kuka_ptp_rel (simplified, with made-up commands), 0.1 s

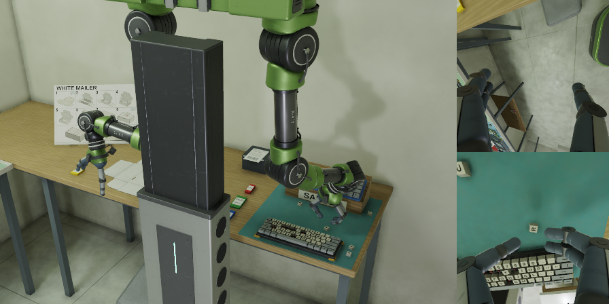R joints 25 -3 77 37 -90 64, 391 -291 843, 0 0 -100, -8 -100 0, 34, tips 0 -26 129, 12 25 130, -12 24 130. L joints 91 -14 112 -13 -115 -18, 46 524 976, -4 36 -93, -27 -90 -33, 126, tips 0 75 145, 12 -74 147, -12 -74 147. Torso joints 833. Base. Camera -1126 -686 1933, 78 42 -47, 47 -88 0

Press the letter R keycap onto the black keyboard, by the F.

R: PTP_REL {A1 -1.09, A2 1.08, A3 -1.25, A4 -2.93, A5 -3.15, A6 -5.84}
R: GRIP(33.5)
